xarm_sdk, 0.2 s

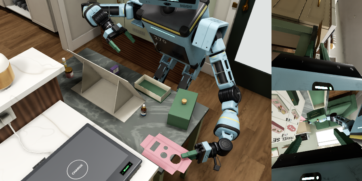R 411 -73 272, 0 88 -48, -100 0 0, 110. L 630 475 1, 83 -56 0, 0 0 100, 20. Base. Camera 1226 692 1022, -54 -46 -70, -65 76 0
right.set_servo_cartesian([411.0, -73.4, 271.6, -179.8, 61.5, -89.7])
right.set_gripper_position(850)
left.set_servo_cartesian([629.6, 475.2, 1.3, 90.0, -0.1, 55.7])
left.set_gripper_position(157)
base.move(0.0, 0.0, 0.0)

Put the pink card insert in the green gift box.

right.set_servo_cartesian([411.1, -73.3, 271.6, -179.8, 61.5, -89.5])
left.set_servo_cartesian([629.9, 475.1, 1.2, 90.0, -0.1, 55.7])
left.set_gripper_position(111)
base.move(0.0, -0.1, 0.0)
